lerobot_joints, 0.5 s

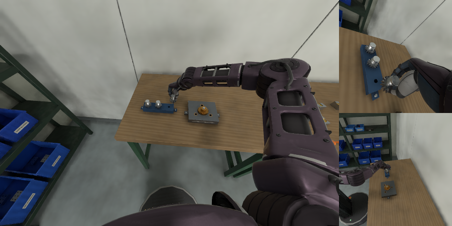R joints 100 36 -117 90 74 -36 40, 593 -99 111, 0 0 -100, 89 45 1, 19, tips 13 22 104, 20 55 105, 6 54 105, -8 36 47, -18 35 43. Torso joints 687. Base. Head -8 51. Camera 127 -12 552, 62 -9 -78, -14 -99 0
{"j1.pos": 100.0, "j2.pos": 36.2, "j3.pos": -117.4, "j4.pos": 90.3, "j5.pos": 73.8, "j6.pos": -36.4, "j7.pos": 39.7, "grip.pos": 24, "thumb_x.pos": 12.9, "thumb_y.pos": 22.2, "thumb_z.pos": 104.2, "index_x.pos": 19.6, "index_y.pos": 54.8, "index_z.pos": 105.3, "middle_x.pos": 5.6, "middle_y.pos": 53.5, "middle_z.pos": 104.6, "ring_x.pos": -8.1, "ring_y.pos": 35.9, "ring_z.pos": 46.8, "little_x.pos": -18.3, "little_y.pos": 34.8, "little_z.pos": 42.5, "t1.pos": 686.7, "forward.pos": 0.0, "left.pos": 0.0, "turn_left.pos": 0.0, "pan.pos": -7.9, "tilt.pos": 51.0}

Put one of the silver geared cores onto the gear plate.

{"j1.pos": 101.2, "j2.pos": 45.9, "j3.pos": -118.2, "j4.pos": 90.0, "j5.pos": 86.5, "j6.pos": -33.8, "j7.pos": 18.4, "grip.pos": 5, "thumb_x.pos": 15.0, "thumb_y.pos": 44.5, "thumb_z.pos": 96.2, "index_x.pos": 17.8, "index_y.pos": 42.5, "index_z.pos": 101.2, "middle_x.pos": 5.2, "middle_y.pos": 44.5, "middle_z.pos": 100.6, "ring_x.pos": -8.2, "ring_y.pos": 35.3, "ring_z.pos": 47.2, "little_x.pos": -18.1, "little_y.pos": 34.8, "little_z.pos": 42.5, "t1.pos": 686.8, "forward.pos": 0.1, "left.pos": 0.0, "turn_left.pos": 0.0, "pan.pos": -7.9, "tilt.pos": 51.0}
